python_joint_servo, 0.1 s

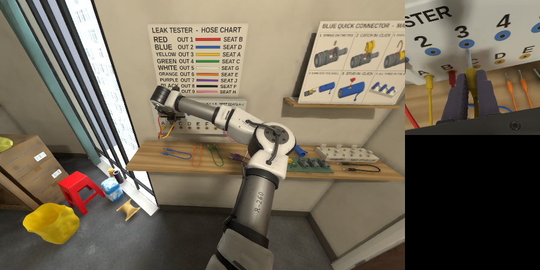R joints 40 110 -80 97 -112 79 68, 887 86 1069, 72 -8 -68, -11 -99 0, 13. Torso joints 553. Base. Camera 259 -5 1365, 84 -5 -54, -6 -100 0
arm.servo_j([0.693, 1.921, -1.388, 1.689, -1.950, 1.372, 1.187])
arm.gripper.move(0.013)
torso.move(0.553)
base.move(0.000, 0.000, 0.000)

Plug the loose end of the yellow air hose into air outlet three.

arm.servo_j([0.692, 1.891, -1.371, 1.689, -1.997, 1.372, 1.174])
arm.gripper.move(0.000)
